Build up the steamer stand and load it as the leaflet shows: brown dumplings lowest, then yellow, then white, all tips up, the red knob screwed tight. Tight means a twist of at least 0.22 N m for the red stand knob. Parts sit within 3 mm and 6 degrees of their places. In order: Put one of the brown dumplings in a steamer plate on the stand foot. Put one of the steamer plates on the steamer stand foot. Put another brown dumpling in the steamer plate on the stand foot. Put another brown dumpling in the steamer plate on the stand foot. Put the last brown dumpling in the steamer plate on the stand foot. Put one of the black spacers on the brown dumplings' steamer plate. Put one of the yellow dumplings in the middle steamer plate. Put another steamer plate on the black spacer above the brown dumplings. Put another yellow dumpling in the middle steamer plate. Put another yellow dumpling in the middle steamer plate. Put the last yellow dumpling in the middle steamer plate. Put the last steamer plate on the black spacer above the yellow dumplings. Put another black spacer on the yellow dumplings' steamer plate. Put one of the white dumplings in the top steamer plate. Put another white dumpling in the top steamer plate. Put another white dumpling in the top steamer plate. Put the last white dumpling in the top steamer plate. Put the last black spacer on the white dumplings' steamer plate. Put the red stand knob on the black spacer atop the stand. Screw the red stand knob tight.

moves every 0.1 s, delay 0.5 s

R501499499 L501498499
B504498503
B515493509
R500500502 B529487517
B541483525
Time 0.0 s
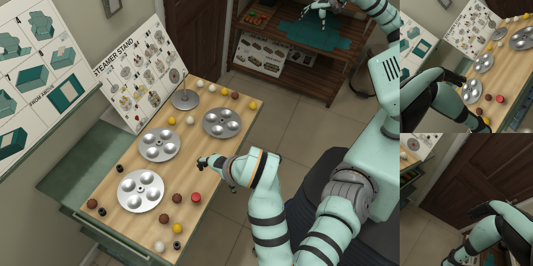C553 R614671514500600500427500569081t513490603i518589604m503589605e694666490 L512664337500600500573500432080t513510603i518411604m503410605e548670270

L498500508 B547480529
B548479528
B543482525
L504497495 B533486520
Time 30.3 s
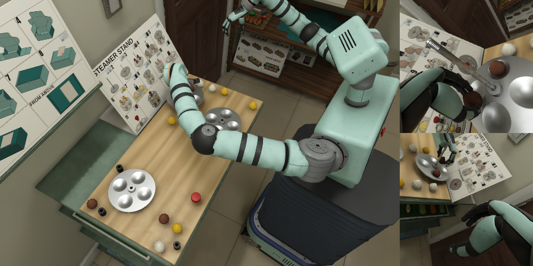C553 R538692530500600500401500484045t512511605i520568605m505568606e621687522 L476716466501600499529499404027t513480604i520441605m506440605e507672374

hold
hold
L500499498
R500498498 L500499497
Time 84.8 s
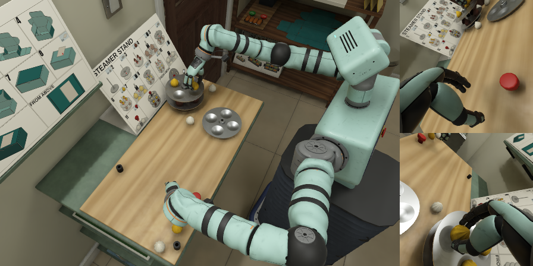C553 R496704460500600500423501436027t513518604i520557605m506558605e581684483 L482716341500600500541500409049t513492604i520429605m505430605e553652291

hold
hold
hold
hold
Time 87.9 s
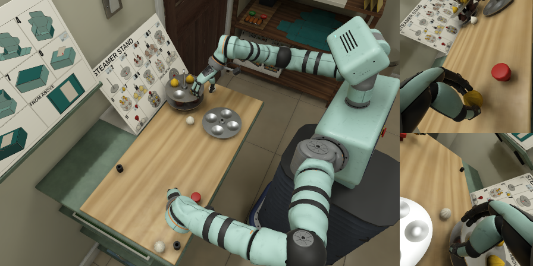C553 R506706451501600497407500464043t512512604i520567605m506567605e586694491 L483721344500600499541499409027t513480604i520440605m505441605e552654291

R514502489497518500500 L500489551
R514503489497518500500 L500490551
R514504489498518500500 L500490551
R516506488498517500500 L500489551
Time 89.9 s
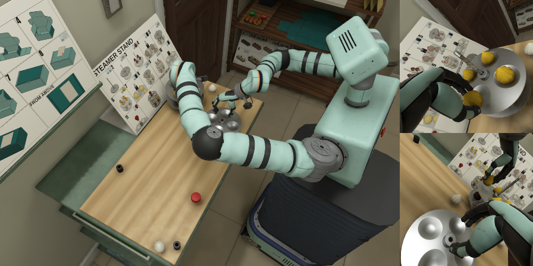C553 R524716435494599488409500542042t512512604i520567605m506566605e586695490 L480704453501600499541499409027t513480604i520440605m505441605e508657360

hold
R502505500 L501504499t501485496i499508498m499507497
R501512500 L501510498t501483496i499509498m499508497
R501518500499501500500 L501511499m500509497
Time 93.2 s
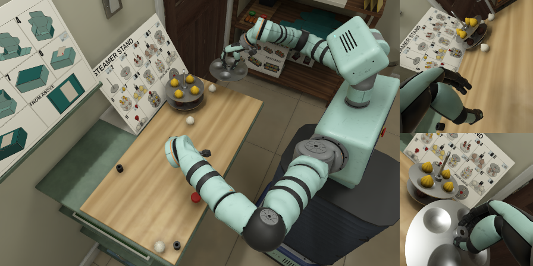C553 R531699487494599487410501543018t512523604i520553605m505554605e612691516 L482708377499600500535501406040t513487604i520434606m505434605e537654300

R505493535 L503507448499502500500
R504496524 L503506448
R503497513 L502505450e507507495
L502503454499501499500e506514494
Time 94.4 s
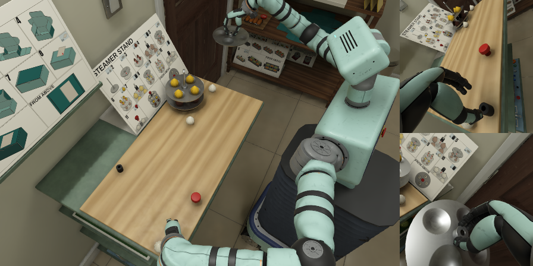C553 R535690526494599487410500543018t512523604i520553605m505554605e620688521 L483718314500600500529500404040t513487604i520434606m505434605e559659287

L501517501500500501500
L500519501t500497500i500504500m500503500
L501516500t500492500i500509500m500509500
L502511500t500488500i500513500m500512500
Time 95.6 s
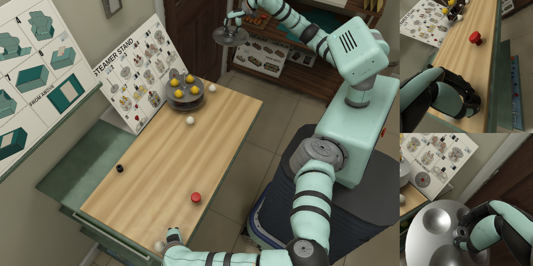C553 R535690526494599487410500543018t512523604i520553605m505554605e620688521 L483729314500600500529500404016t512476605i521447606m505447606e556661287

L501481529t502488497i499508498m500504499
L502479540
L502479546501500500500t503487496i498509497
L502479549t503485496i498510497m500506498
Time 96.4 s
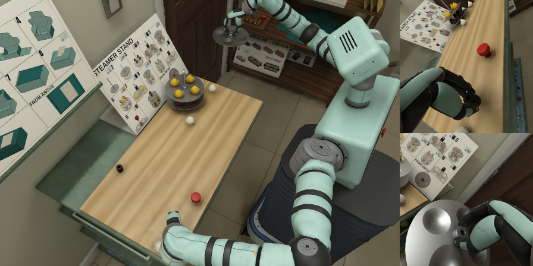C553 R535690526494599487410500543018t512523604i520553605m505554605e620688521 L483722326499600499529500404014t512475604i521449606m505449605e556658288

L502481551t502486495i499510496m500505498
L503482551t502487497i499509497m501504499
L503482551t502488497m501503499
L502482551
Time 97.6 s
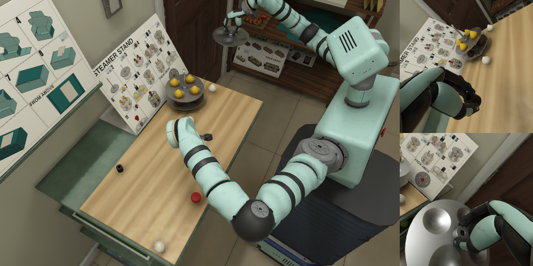C553 R535690526494599487410500543018t512523604i520553605m505554605e620688521 L484699393500600500529500404013t513475604i521449606m506450605e528654308

L502485551
L502485551
L501486551i497512496
L501488550e499493553
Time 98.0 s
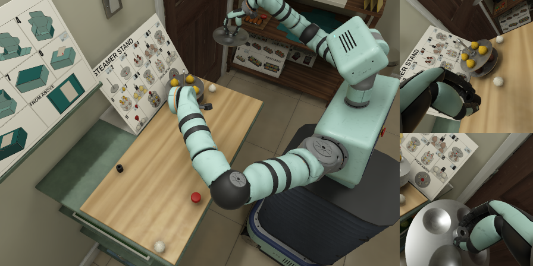C553 R535690526494599487410500543018t512523604i520553605m505554605e620688521 L485693416500600500529500404012t513475604i522449606m505450605e517651325

L501489548e502495553
L501491543
L501496532
L501500520
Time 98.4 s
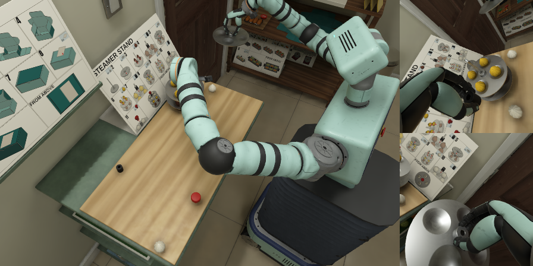C553 R535690526494599487410500543018t512523604i520553605m505554605e620688521 L485687439500600500529500404012t513475604i522449606m505450605e511648346

L500501508
Lt503486496m500504499
Lt503489497i497510497m500503500
Li497510496m500503499
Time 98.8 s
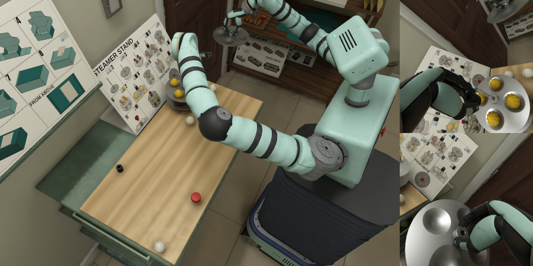C553 R535690527494599487410500543018t512523604i520553605m505554605e620688521 L486682461500600499529499404012t513475604i521449606m505450605e512646368

hold
hold
L500498498
Rt501516495i499493498 L500498497
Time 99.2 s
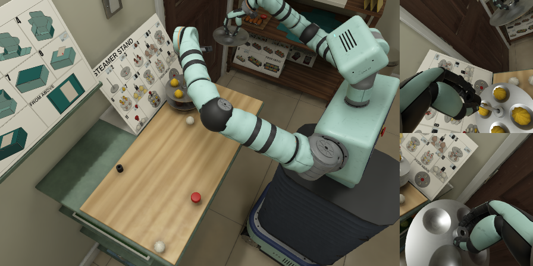C553 R535690527494599487410500543018t512523604i520553605m505554605e620688521 L486683467500600500529500404013t513475604i521449606m505450605e513647374

hold
hold
hold
L501500499501500499500t501489497i498509497m501501500
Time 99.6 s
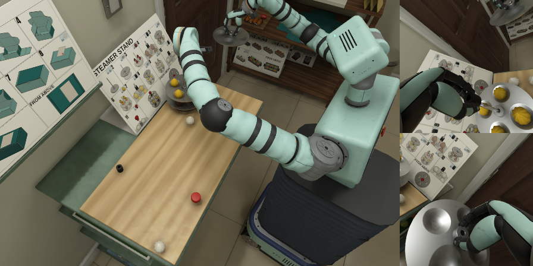C553 R535690527494599487410500543018t512523604i520553605m505554605e620688521 L486683467500600500529500404013t514476604i521449606m505451605e513647373

L500502498503500497500t501490497
L500503497503500497500
L500504497m500501499
L501505499501500500500i498508498
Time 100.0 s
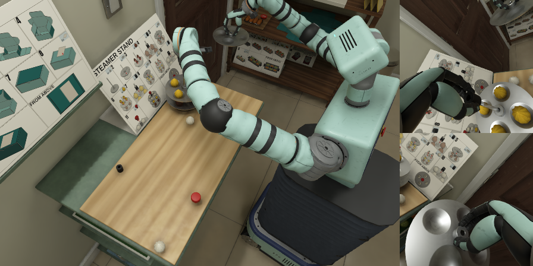C553 R535690526494599487410500543018t512523604i520553605m505554605e620688521 L485683466500600500529500404013t514476604i521449606m505451605e513647373

L502504499t501491498
L502504499
L501503499m500501500
L501503499
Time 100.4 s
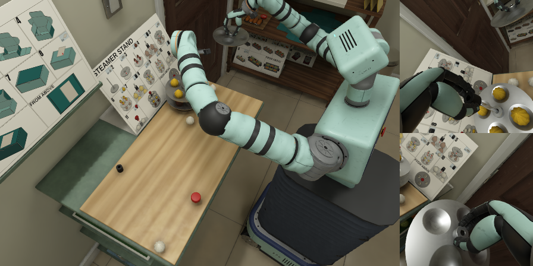C553 R535690527494599487410500543018t512523604i520553605m505554605e620688521 L485684466503600503529502404014t513476604i520449606m506450605e512648372

L501503499
L501503499
L501503499
L501502499
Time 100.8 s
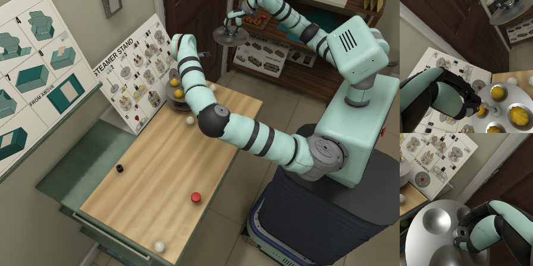C553 R535690527494599487410500543018t512523604i520553605m505554605e620688521 L485687466503600504529503404014t513476604i520449606m506450605e511650371

hold
hold
L501505498
L501512498500500499500t502488497i499509497m500503499
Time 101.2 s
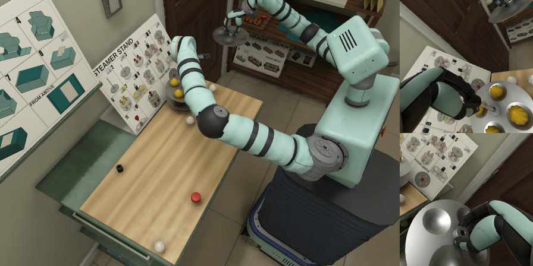C553 R535690527494599487410500543018t512523604i520553605m505554605e620688521 L485689466503600504529503404014t513476604i520449606m506449605e511651371

L500518498501500496500
L500521499503500492500t503487497
L499522498503500491500i498510497
L499521498503500491500
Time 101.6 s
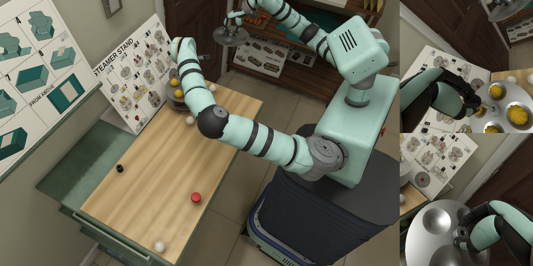C553 R535690527494599487410500543018t512523604i520553605m505554605e620688521 L485690466503600504529503404014t513476604i520449606m506449605e511651371

L500515499502500494500
L501510498501500497500t501491497i498508497
L501505498501500498500t500497499i499503499m500501500
L501501499t500501500i500499500m500499500
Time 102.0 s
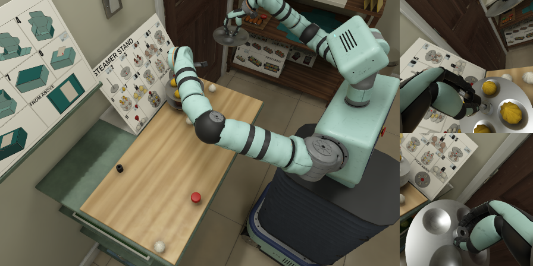C553 R535690527494599487410500543018t512523604i520553605m505554605e620688521 L485699466511599506529503404014t513475604i521449606m506450605e509656370

Lt500501500i500499500m500498500
R500498498 Lt500502500i500498500m500497500
R495497492 Lt500502500i500498500m500497500
R489497484 L500497498t500505500i500493499m500493500
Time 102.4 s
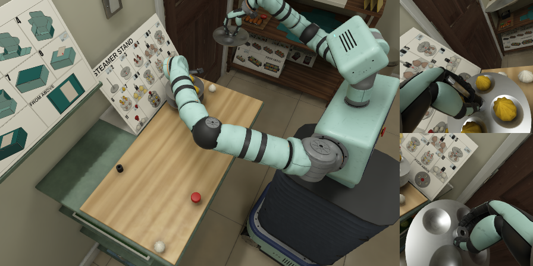C553 R535690527494599487410500543018t512523604i520553605m505554605e620688521 L485706466519598508530502404014t513475605i520448606m506450605e508662370

R482495476 L496490495t500508500i500490499m500490500e501496503
R476492469 L492482491500499501500t500506500
R473490464e469495483 L492475483499494502500i500495500
R472490462 L496470476499489503500t499500500i499500500m500499500
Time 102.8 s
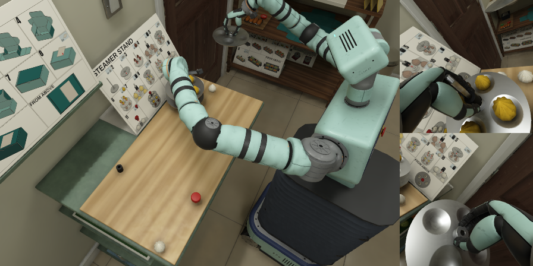C553 R535690526494599487410500543018t512523604i520553605m505554605e620688521 L485706466520598509529503404018t513478605i521446606m506447605e508663370

R472489462 L503473471498485503500t500505500i499495500m500494500
R472488462 L508479469497483503500t500507500i500493500m500492500
R472488462 L513489469497483503500t500507500i500493500
R471489462 L515498471497483504500
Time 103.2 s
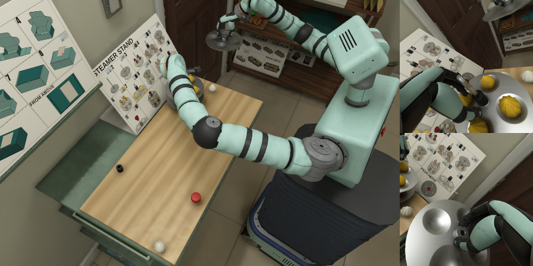C553 R526688515494599487410501543018t512523604i520553605m505554605e613686518 L482701463519598509531503405034t513484605i521437605m506438605e508661369

R471489463 L515507474496483503500e508484484
R471489463 L515515478495482502500
R471490463 L513523482495482503500
R472491463 L511529487496483503500
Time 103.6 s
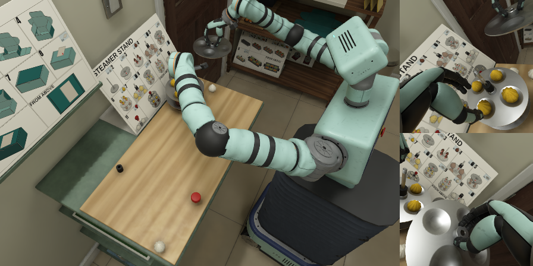C553 R512684499495599487410501543018t512523604i520553605m505554605e599681509 L483691451511599510552502415045t513489605i520432606m506432606e510650357

R475493466 L508533491496484502500
R478496471 L507536494496485501500
R485501480 L505531497497489501500
R492504488 L503522499498495501500
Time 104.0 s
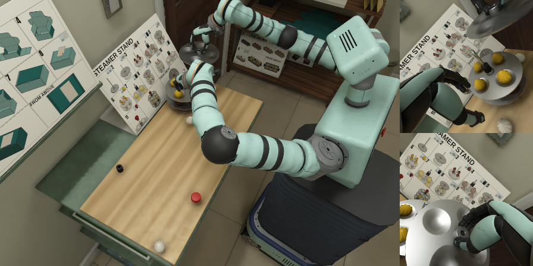C553 R499680482495599487410501543018t512523604i520553605m505554605e587673495 L489696440504600506573501432049t513492605i520429605m506429605e514643347

R497502494 L503512500499498500500
hold
R503498500
R504498500500500501500
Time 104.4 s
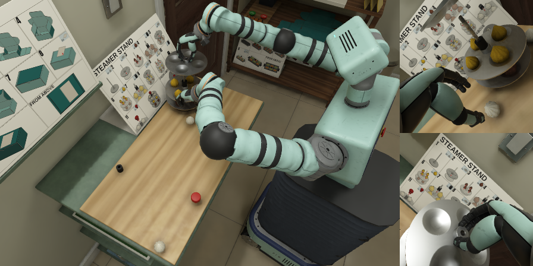C553 R487679468495599487410501543018t512523604i520553605m505554605e579665478 L491712436500600502587500451050t513492605i520429605m506429605e513643351

hold
R502499501
hold
R503498500
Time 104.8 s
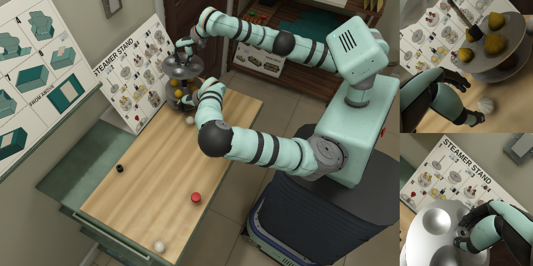C553 R485680466494599487410501543018t512523604i520553605m505554605e577664473 L492717436500600500589500454050t513492605i520429605m506429605e512646354

hold
hold
L502498501
R504498500 L502498502
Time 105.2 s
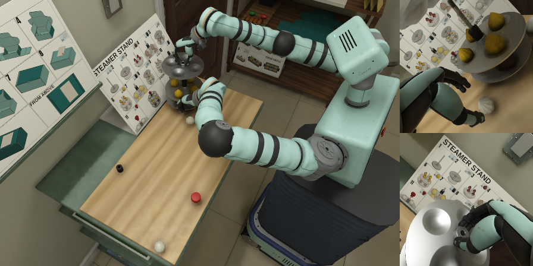C553 R485680466494599487410500543018t512523604i520553605m505554605e577665474 L492717436500600500589500453050t513492605i520429605m506429605e512646354

hold
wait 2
R503499500501500500500
R503502500503500499500
R503504499504500499500
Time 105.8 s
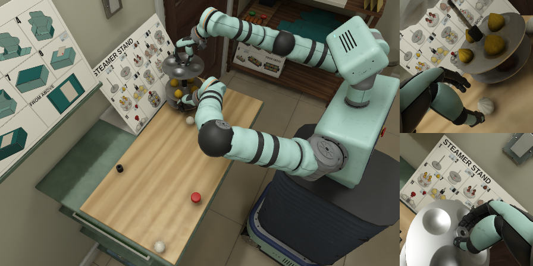C553 R485680466494599487410500543018t512523604i520553605m505554605e577665474 L492717436500600500589500453050t513492605i520429605m506429605e512646354

R503504499503500500500
R503504500
R503503500
R503503500
R502503500
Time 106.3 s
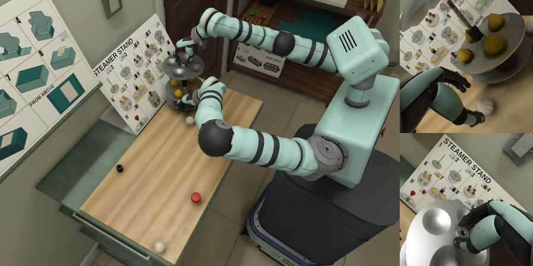C553 R485681466494599489410500543018t512523604i520553605m505554605e577665474 L492717436500600500588500453050t513492605i520429605m506429605e512645354

R502503500
R503503500
R503503500
R503503500
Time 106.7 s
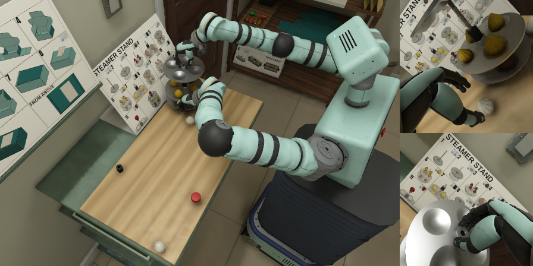C553 R485683466495600492410499543018t512523604i520553605m505554605e577667475 L492717436500600500588500453050t513492605i520429605m506429605e512646354

R503502500
R502501500
R502500500
hold
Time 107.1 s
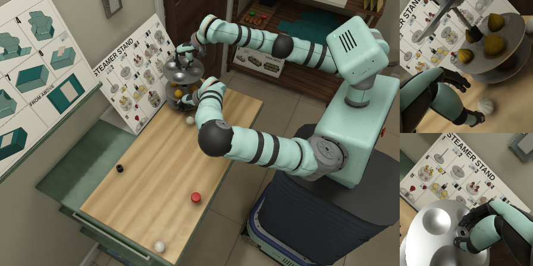C553 R485686466495600492410499543018t512523604i520553605m505554605e577669475 L492717436500600500588500453050t513492605i520429605m506429605e512646354

hold
R503504501500502500500 L502504500
R503511501500505500500 L501512500
R503516500500507500500 L501518500
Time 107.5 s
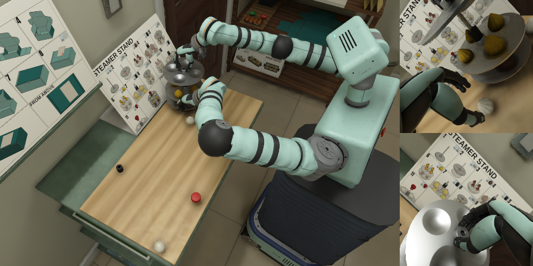C553 R485687466495600492410499543018t512523604i520553605m505554605e577670476 L492717436500600500588500453050t513492605i520429605m506429605e512646354

R502516500500508500500 L501519500500501501500t500497500i500502500m500503500e497508509
R502513500 L501516500t500491500i500508500m500509500e497508507
R503509499500502500500t501512496i499495498m500493497 L502511500t500488500i500512500m500512500e497508505
R503504500t500504499i500498499m500498499 L502505500t500489500i500512500m500512500
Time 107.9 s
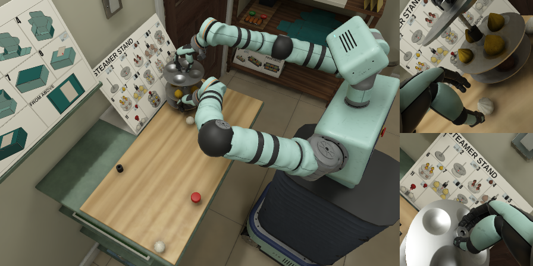C553 R485689466495600492410499544018t512523604i520553605m505554605e577671476 L492718436500600500589500453050t513492605i520429605m506429605e511646355

R503500500t500499500i500501500m500501500 Lt500498500i500501500m500502500
R503499500t500499500i500502500m500501500 Lt501493498i500503499m499503498
Rt500499500i500502500m500502500 Lt501486496i499505498m499506497
Rt500498500i500503500m500502500 Lt501483495i499508498m499509497
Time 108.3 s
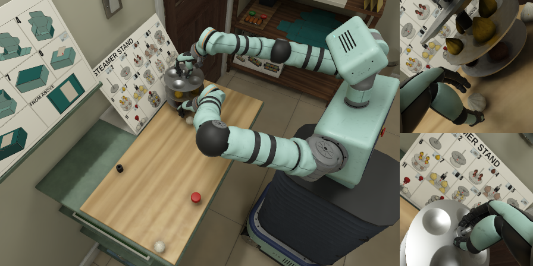C553 R485696466494600492415499552018t512523604i520553605m505554605e577675476 L491726436500600500588500453045t513489605i520432606m506432606e510649357

R503497501t500495500i500507500m500506500 L501496500t501485496i499508498m500508498
R507492505t501491500i500510500m500509500 L502487497t501485496i499509498m500509497
R512486512t501493500 L503476493
R521483522501500500500t501496500 L503463491m500509497
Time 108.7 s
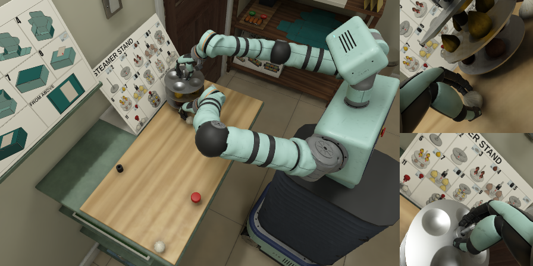C553 R486698466494600493415499553021t512521604i520554605m505556605e577676477 L492728436500600500588501453028t513481604i520440605m505440605e510650357

R529484530 L502453492
R533486536501500498500 L499449500
R535489540502500497500 L494450509
R535491541502500497500 L489457522
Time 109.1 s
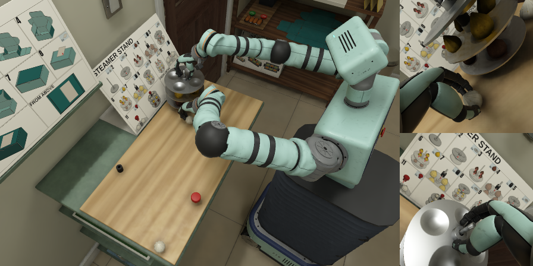C553 R486697467494600493415499553031t512517604i520560605m505561605e578676478 L491726435500600500588500453026t513480604i520440605m505441605e510649356

R535492541502500497500 L486467532
R535492541502500497500 L484478538e502496541
R535493540502500498500e528500528 L485487539
R534494538502500498500 L488493532500500501500t500484496
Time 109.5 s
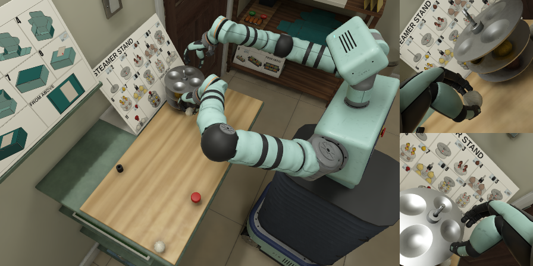C553 R497690479494600494415498553040t512513604i520565605m505566605e584678491 L491708433499600501588501453026t513480604i520441605m505441605e514642349

R532495534502500498500 L492497521
R524497525 L496499509
R516497517
R509498508
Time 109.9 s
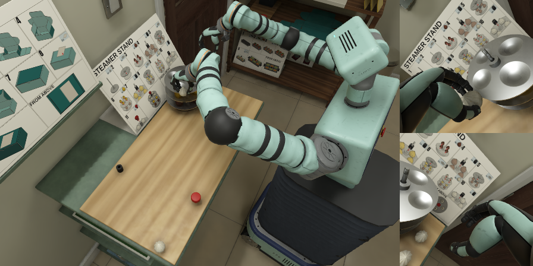C553 R512687497498600498415499553040t512513604i520565605m505566605e595681505 L485693445500600500588500453026t513480604i520441605m505441605e516637360

R503498502500500499500
hold
hold
hold
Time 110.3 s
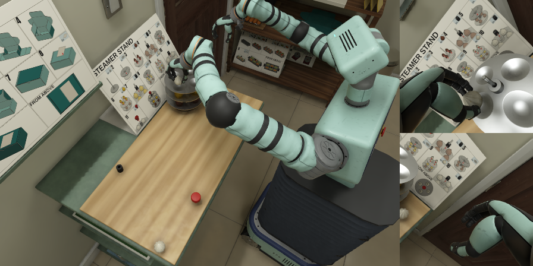C553 R525686512499600500415499553040t512513604i520565605m505566605e607681515 L481692456500600499588500453026t513480604i520441605m505441605e516639371

hold
R501498498
R500498498
L500499499
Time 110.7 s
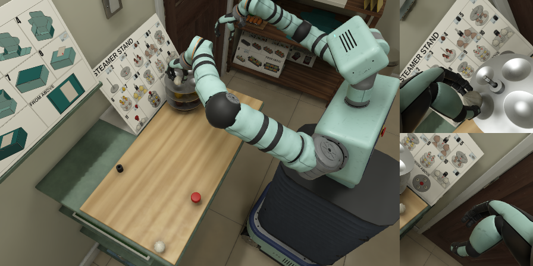C553 R527686514500600500415500553040t512513604i520565605m505566605e609681516 L481692456500600500588500453026t512480604i520441605m505441605e516639371

hold
L501498499
hold
L502501499t500486497i499507499m500507498
L503507498t500488497
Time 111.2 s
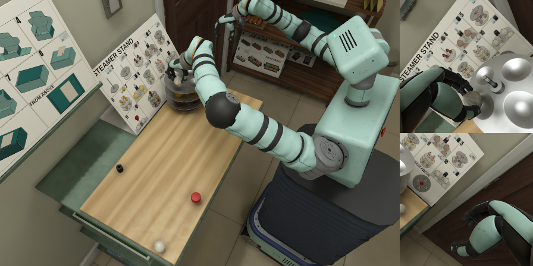C553 R526686514500600500415500553040t512513604i520565605m505566605e608681516 L481692456500600500588500453026t512480604i520441605m505441605e516639371

L503510498i499506499m501506498
L502510499t500489498
L501508499t500494499i499503499m500503499
Lt500499500i500501500m499500500
R500499495t500495500i500505500m500505500 L501500499t501500500i500499500m499499500
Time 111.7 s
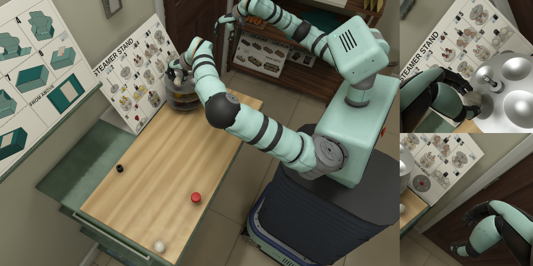C553 R526686514500600500415500553040t512513604i520565605m505566605e608681516 L481693455500600500588500453026t512480604i520441605m505441605e516639371

R497501488500502501500 Lt500501500i500498500m500498500
R495506481499506501500 Lt500502500i500498500m500498500
R493512474498510501500 Lt500502500i500497500m500497500
R492516471498513502500 L500497495t500507500i500493500m500493500
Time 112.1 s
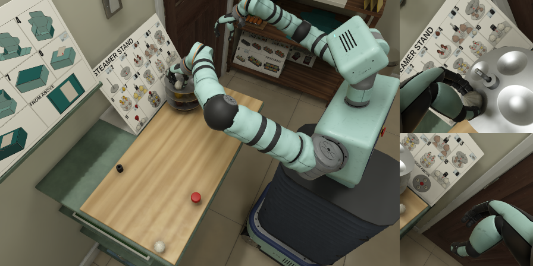C553 R526686514500600500415500553040t512513604i520565605m505566605e608681516 L481698455500600500588500453027t512481604i520441605m505441605e515641371

R492518471498514502500 L497495486i500494500m500494500
R492519472497515502500 L495494475t501504500i500497500m500497500
R493520473497515503500e485510487 L494496463t501505500i500496500m500496500
R494522474497515503500e486512486 L494500455
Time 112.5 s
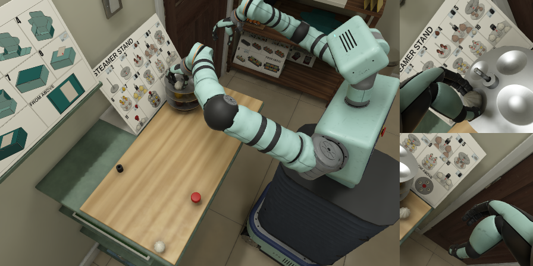C553 R524688508499600499419500558049t512509604i520570605m505570605e606681514 L481698455500600500588500453031t512483605i520439605m505439605e515641371

R494524475498516503500 L495503451500502500500
R494525477498515503500 L496504449500503499500
R495526478498513503500 L497506447499504499500
R496524483499510502500 L498507448499504500500
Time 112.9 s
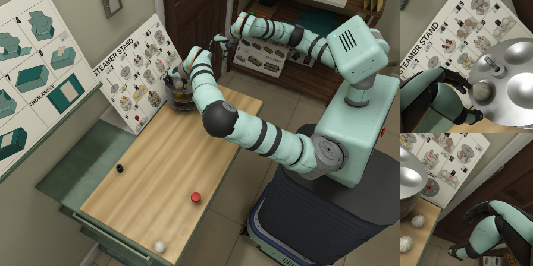C553 R520697496495600496433500575049t512508604i520570605m505570605e601683510 L479696448499600500588501453042t512488605i520433605m505433605e514640365

R498519490 L498508449499505500500
R501512495500502501500 L498507450499505499500
R502504499 L499507449499505499500
L499508449499505500500
